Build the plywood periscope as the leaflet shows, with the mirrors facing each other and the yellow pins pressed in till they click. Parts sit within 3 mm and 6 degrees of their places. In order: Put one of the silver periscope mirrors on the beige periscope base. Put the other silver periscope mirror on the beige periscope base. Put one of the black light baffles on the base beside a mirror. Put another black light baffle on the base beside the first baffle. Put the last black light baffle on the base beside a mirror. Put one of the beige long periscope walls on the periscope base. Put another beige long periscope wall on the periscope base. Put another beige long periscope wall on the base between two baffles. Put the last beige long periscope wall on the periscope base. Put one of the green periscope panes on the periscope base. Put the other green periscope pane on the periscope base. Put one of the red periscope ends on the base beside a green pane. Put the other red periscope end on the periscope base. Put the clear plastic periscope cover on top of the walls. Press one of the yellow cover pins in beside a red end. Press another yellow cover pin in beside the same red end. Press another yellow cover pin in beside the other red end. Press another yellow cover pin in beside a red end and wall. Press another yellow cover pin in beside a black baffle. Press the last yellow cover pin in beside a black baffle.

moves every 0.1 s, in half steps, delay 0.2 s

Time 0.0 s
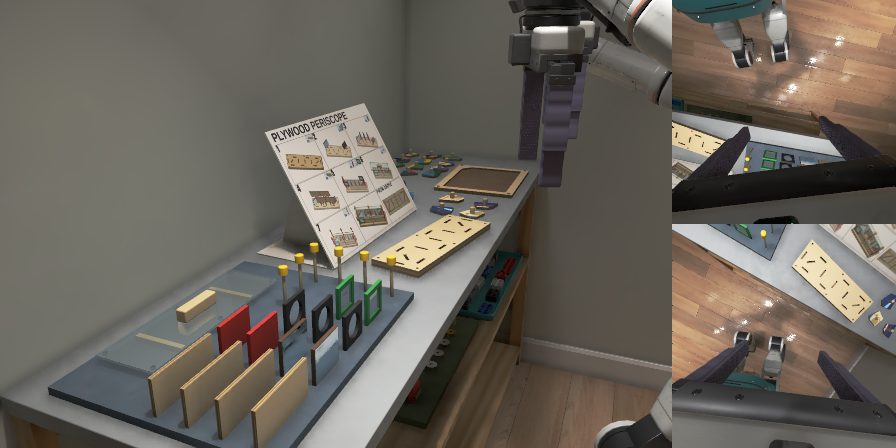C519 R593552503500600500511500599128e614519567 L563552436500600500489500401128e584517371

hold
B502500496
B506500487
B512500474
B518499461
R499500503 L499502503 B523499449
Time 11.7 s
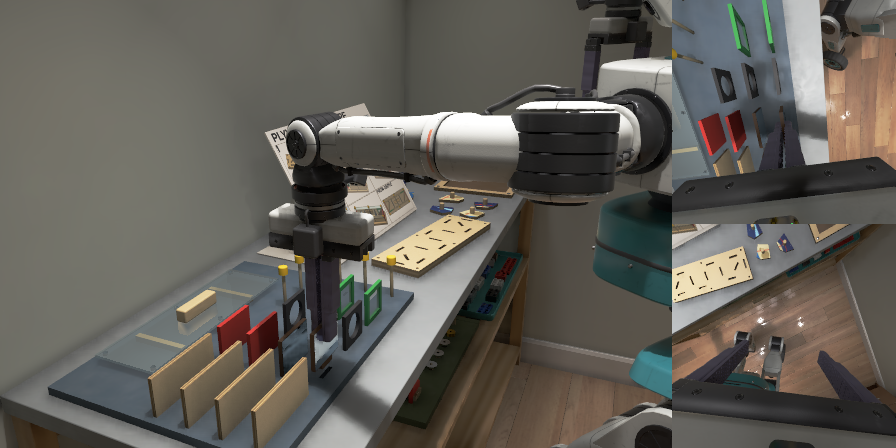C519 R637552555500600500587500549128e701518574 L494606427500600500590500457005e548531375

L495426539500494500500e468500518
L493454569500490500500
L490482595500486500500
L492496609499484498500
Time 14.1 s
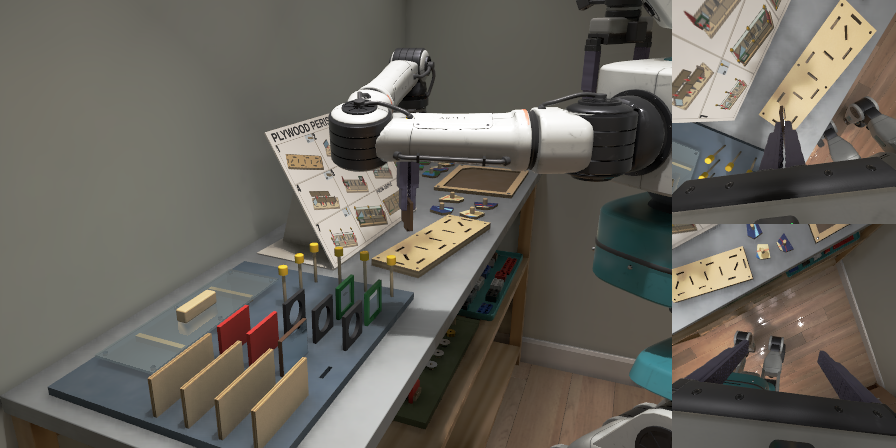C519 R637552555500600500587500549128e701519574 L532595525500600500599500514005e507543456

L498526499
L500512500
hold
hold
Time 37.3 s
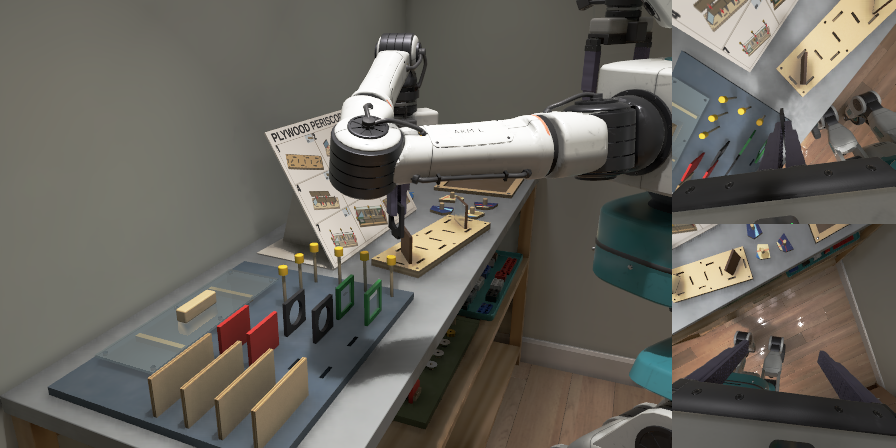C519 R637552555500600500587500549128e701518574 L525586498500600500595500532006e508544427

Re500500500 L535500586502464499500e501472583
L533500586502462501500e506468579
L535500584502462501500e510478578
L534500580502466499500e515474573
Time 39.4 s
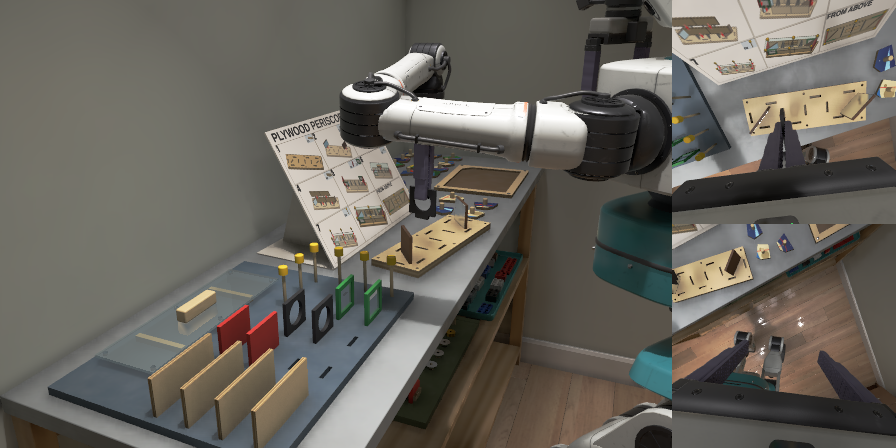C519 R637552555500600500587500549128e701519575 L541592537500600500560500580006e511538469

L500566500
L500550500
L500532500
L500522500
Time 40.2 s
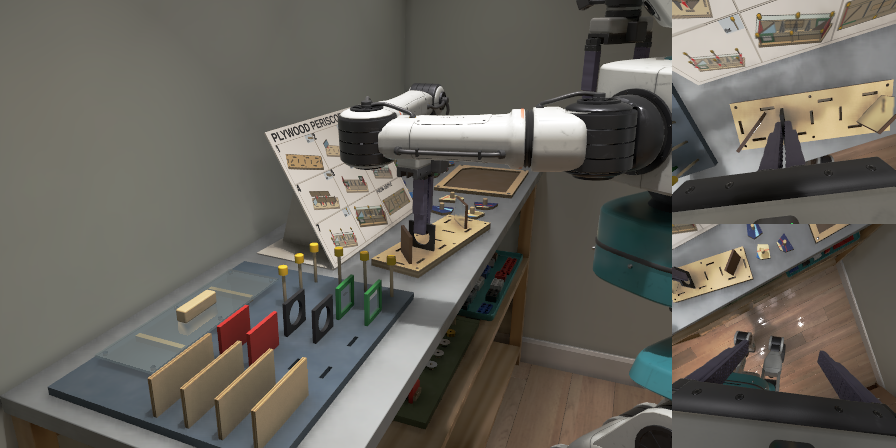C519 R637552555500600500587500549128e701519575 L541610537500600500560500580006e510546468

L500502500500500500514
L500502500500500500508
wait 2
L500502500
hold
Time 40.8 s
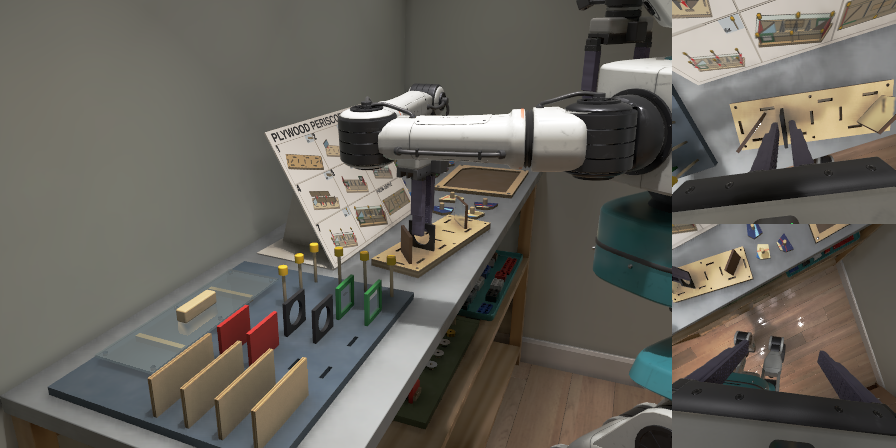C519 R637552555500600500587500549128e701519575 L541610537500600500560500580019e510546468

hold
hold
L500476500
L499452498
L495434491500504500500
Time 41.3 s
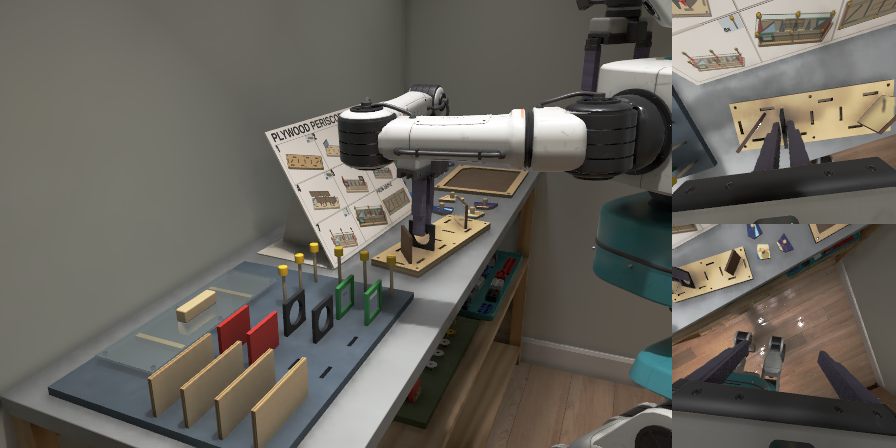C519 R637552555500600500587500549128e701519575 L541610537500600500560500580014e510546468

L488432479500510500504
L472450454500522500500
L461476430498532501500
L454492420498536501500
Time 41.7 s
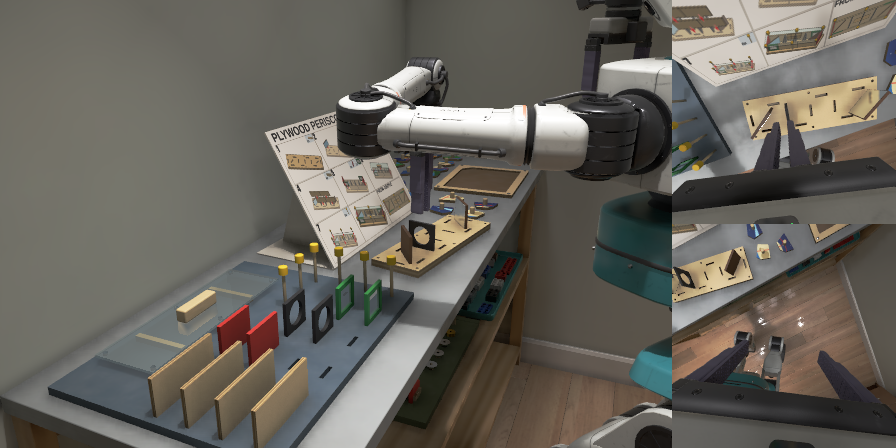C519 R637552555500600500587500549128e701519575 L539596534500600501565500576014e510541466

L453500418498538499500
L453502418499538498500
L453500418500538500500
L455500417498538501500
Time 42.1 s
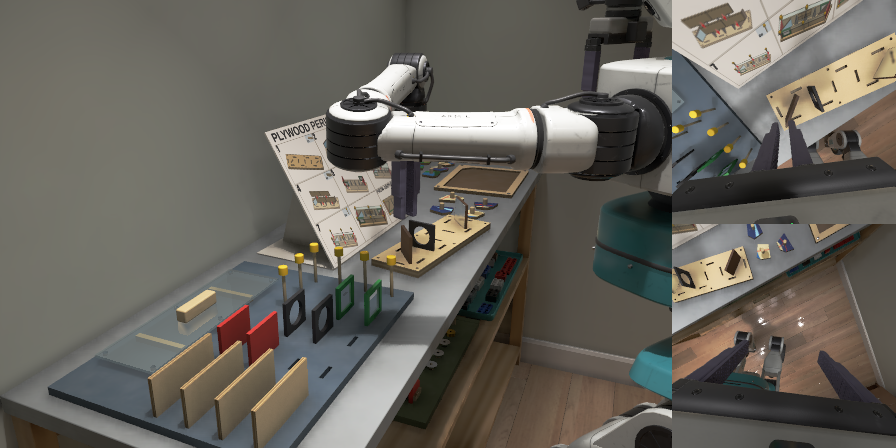C519 R637552555500600500587500549128e701519575 L529595516500600500583500555018e506541448

L456500419498538501500
L454500420498538501505
L453500418498538501503
L453500418498538501500
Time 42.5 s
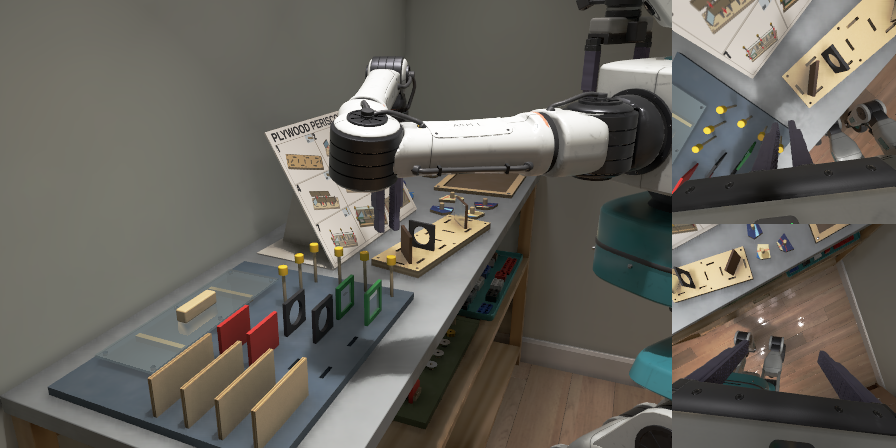C519 R637552555500600500587500549128e701519575 L520595501500600501594500533018e508542427

L453500418498538501504
L454500420498538501500
L454500420498538501500
L453500418500538500500e538506439
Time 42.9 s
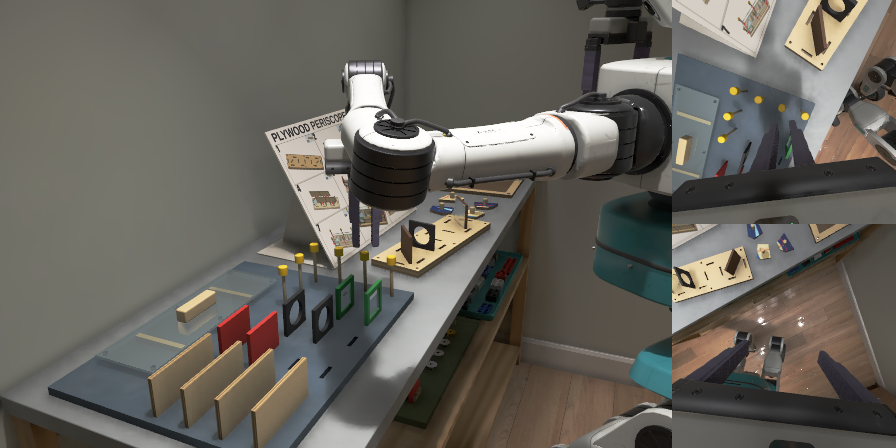C519 R637552555500600500587500549128e701519575 L510595483500600501600500505021e514542409

L454500420500538500503e538508443
L457502425498536501500e533506455
L462506432498532501500e531502464
L470520446498524501500e525502472
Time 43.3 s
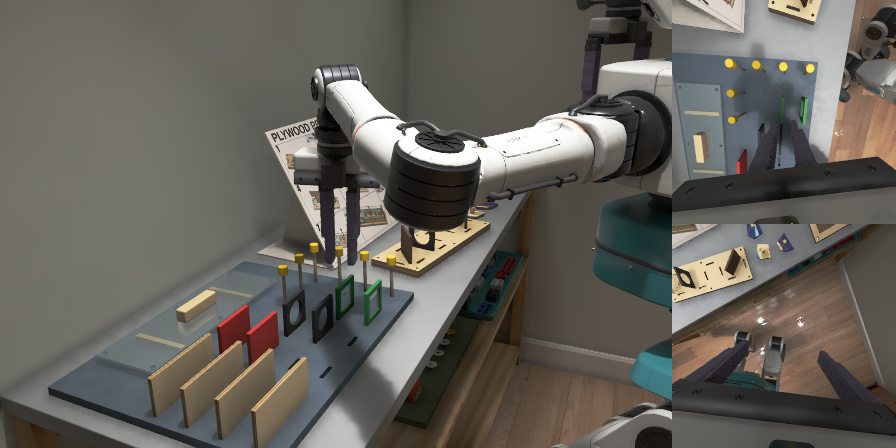C519 R637552555500600500587500549128e701519574 L498595463500600501596500473024e523543395

L479532462498516501500e519500478
L488532481498510501500e509500487
L496524493
L498514501
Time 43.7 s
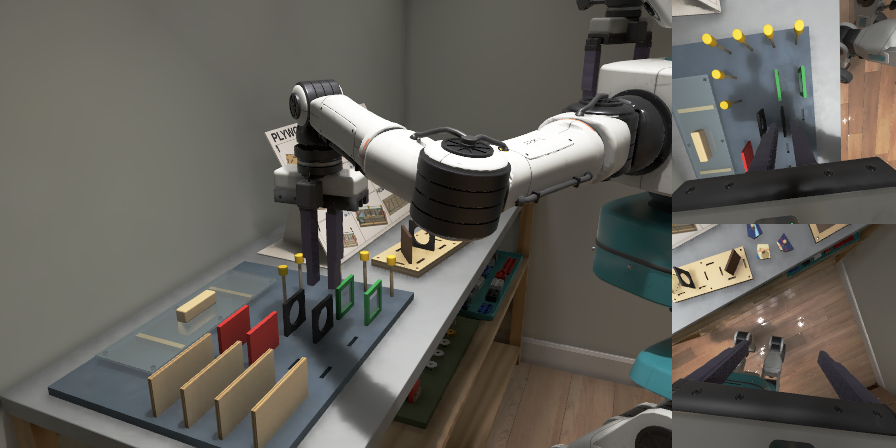C519 R637552555500600500587500549128e701519574 L493600452500600500591500458024e529543388

hold
hold
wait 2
L500518500
L500536500
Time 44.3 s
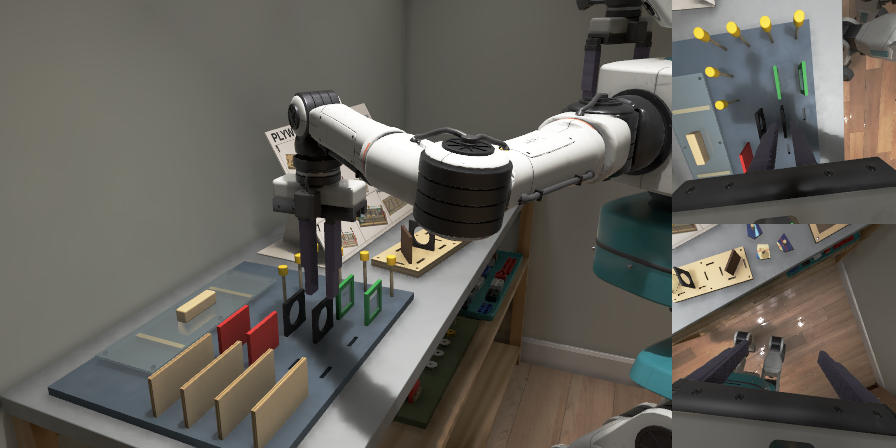C519 R637552555500600500587500549128e701519574 L492602452500600500590500457024e529543388

L499542498
L498536501
L500522500
hold
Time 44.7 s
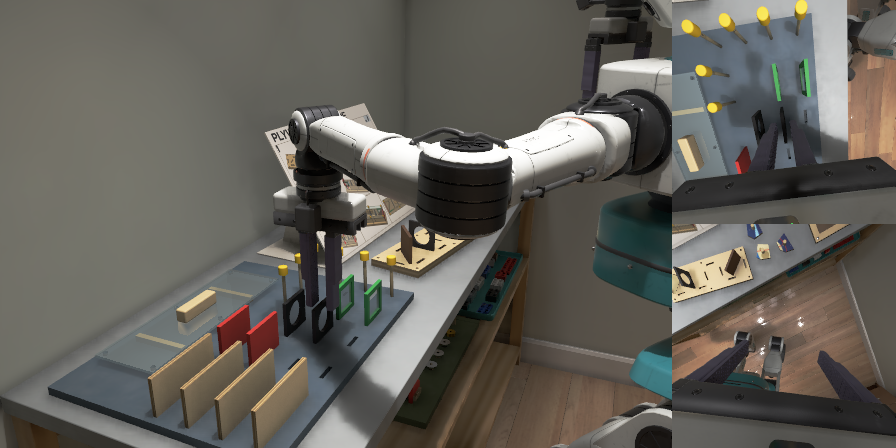C519 R637552555500600500587500549128e701519574 L492608452500600500590500457024e529542387

L500500500
L500500500502500501477
hold
L500500500500500500500
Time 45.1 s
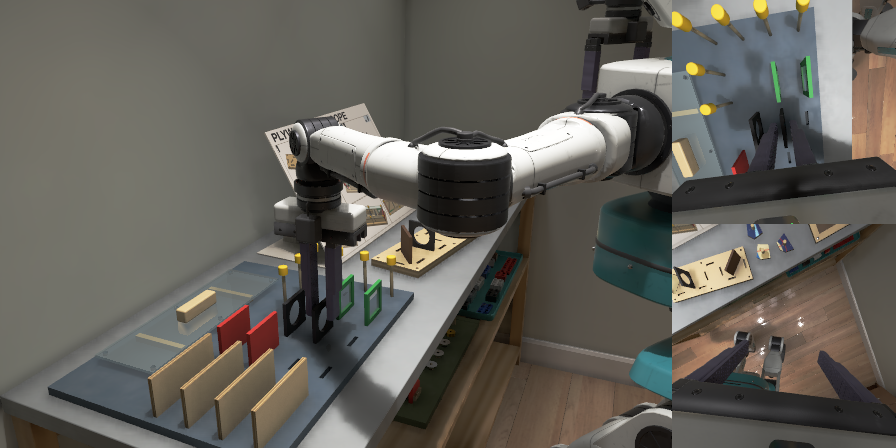C519 R637552555500600500587500549128e701519574 L492611452500600500590500457024e529542387

hold
hold
hold
hold
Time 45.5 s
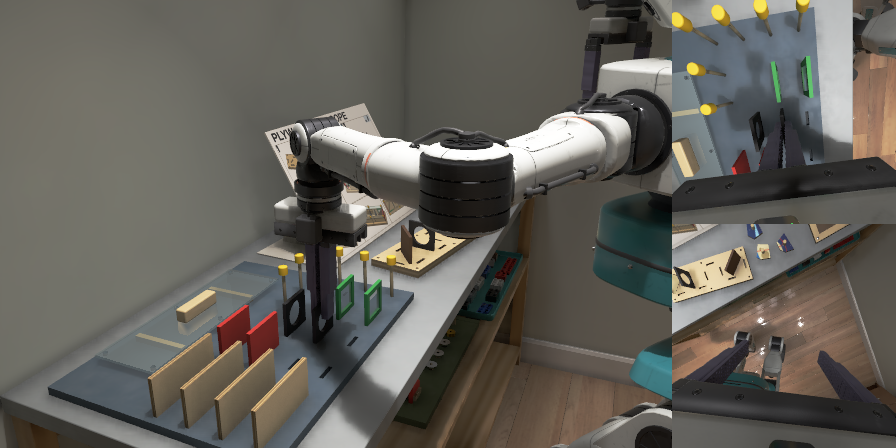C519 R637552555500600500587500549128e701519574 L492611452500600500590500457006e530542387

hold
L500474500
L500448500
L500428500e495506504
L501418502e488510510
L508418514499494498500
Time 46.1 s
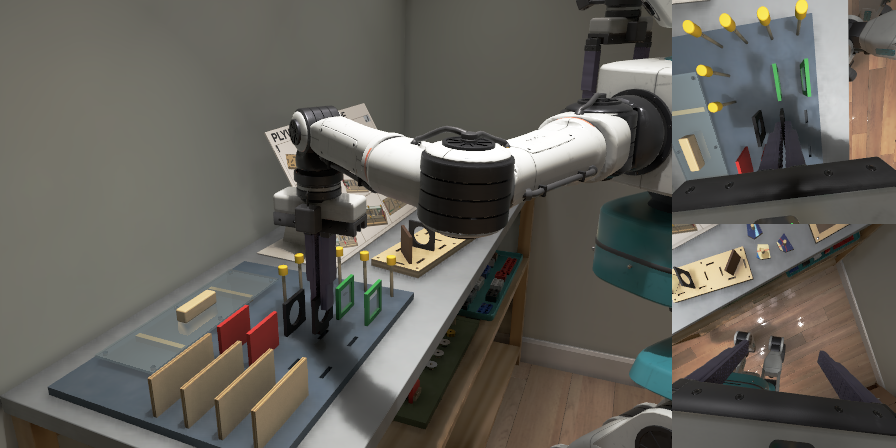C519 R637552555500600500587500549128e701519574 L492607452500600500590501457006e530542387

L520426532498486499500
L536452558498476501500
L549480582500468500500
L553498591499464498500
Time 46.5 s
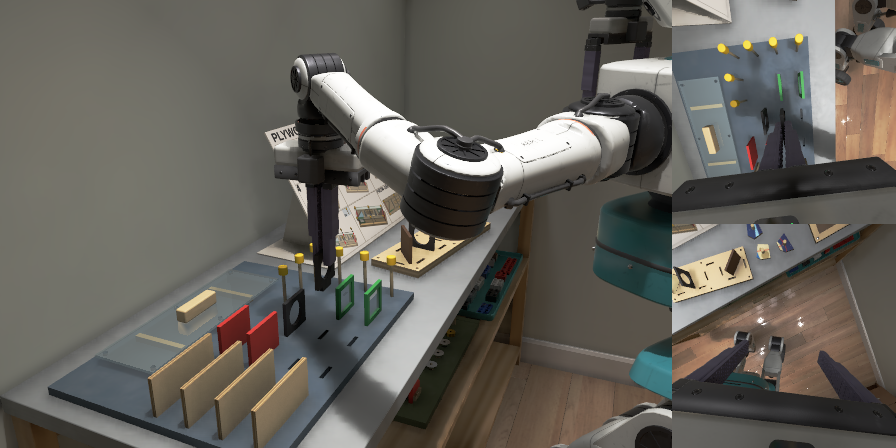C519 R637552555500600500587500549128e701519574 L494588456500600500592500462006e526543391

L554500593501462498500
L555500595502462499500
L556500592502462499500
L556502592502462499500
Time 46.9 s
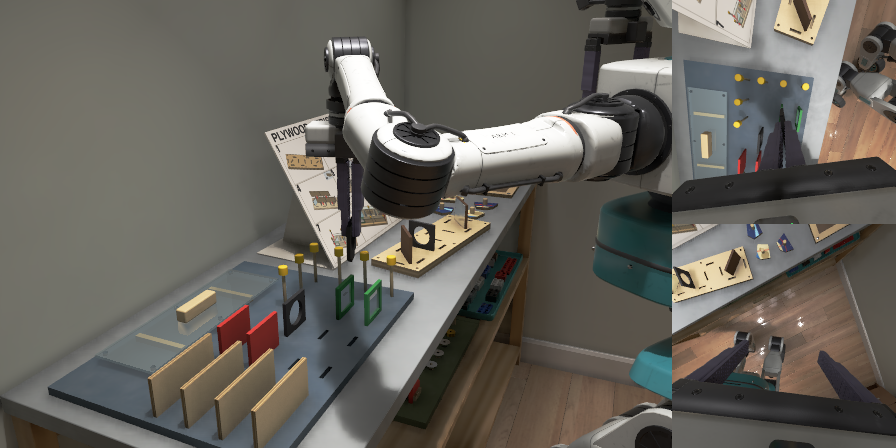C519 R637552555500600500587500549128e701519575 L505586474500600499599500487006e516542404

L556500592502462499500
Re500500500 L554500593502462499500e476490597
L554500593502462499500e483488601
L554500593502462499500e492486602
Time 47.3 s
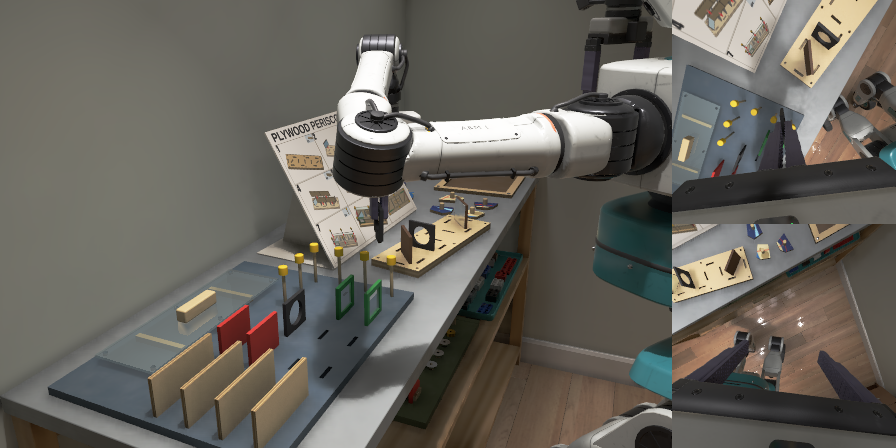C519 R637552555500600501587500549128e701519574 L517586494500600500599500515006e508541424

L556502592500462500500e498488601
L554498593502462499500e505494603
L554498593502464501500e512492600
L553502591502464501500
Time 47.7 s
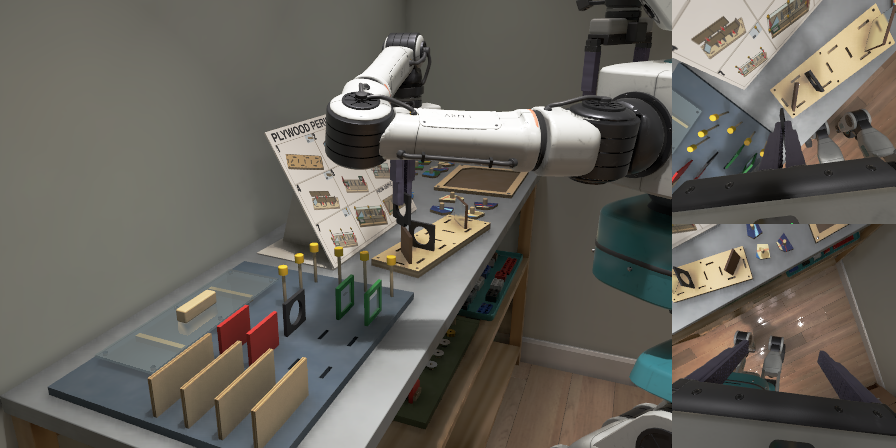C519 R637552555500600500587500549128e701520574 L529586515500600499591500542006e506538447

L553502591502462499500
L550498586502464499500
L545502576502470499500
L534516559502476501500
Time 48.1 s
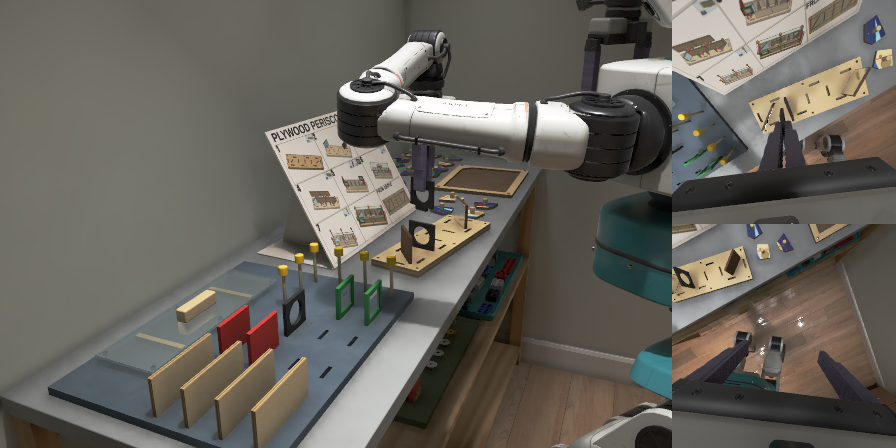C519 R637552555500600500587500549128e701519575 L541586535500600499575500566006e511537469

L524528539502484501500
L512528521502492499500
L505522509
hold
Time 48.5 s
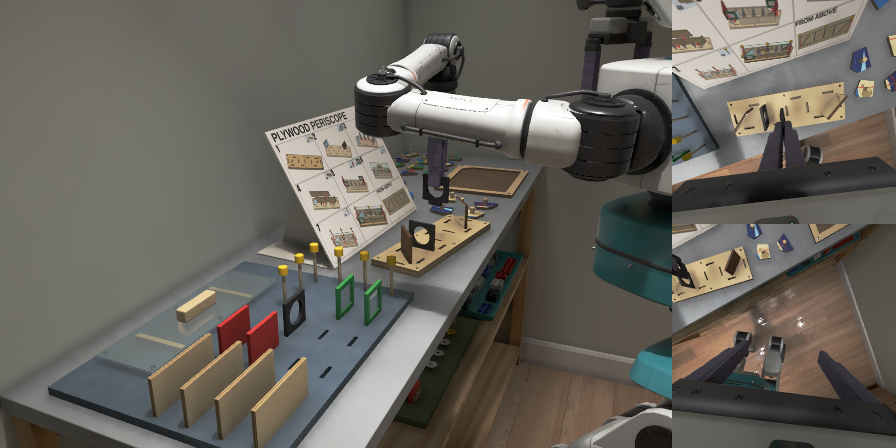C519 R637552555500600500587500549128e701519575 L549588547500600500562501578006e517537482

L499504498500500500500
hold
hold
hold
